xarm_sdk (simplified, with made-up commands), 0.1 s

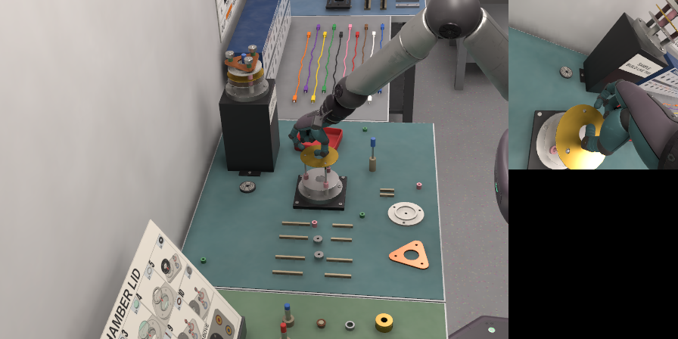R 598 -69 118, 1 1 -100, 90 -43 1, 18, tips 17 24 107, 17 69 108, 6 45 63, -10 43 56, -22 41 51. Base. Camera 308 1378 1180, 23 -77 -60, -97 -23 -8
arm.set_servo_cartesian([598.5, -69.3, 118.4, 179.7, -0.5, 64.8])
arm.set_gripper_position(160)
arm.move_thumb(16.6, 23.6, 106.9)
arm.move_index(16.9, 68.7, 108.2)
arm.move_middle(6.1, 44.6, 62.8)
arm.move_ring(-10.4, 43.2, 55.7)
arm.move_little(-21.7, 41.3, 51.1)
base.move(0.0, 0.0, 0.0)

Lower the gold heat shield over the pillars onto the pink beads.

arm.set_servo_cartesian([598.2, -69.2, 113.2, 179.8, -0.5, 64.8])
arm.set_gripper_position(26)
arm.move_thumb(16.9, 26.5, 105.3)
arm.move_index(18.1, 63.7, 106.6)
arm.move_middle(6.1, 44.6, 62.7)
arm.move_ring(-10.6, 43.5, 55.4)
arm.move_little(-21.3, 41.3, 51.2)
base.move(-0.1, 0.0, 0.0)
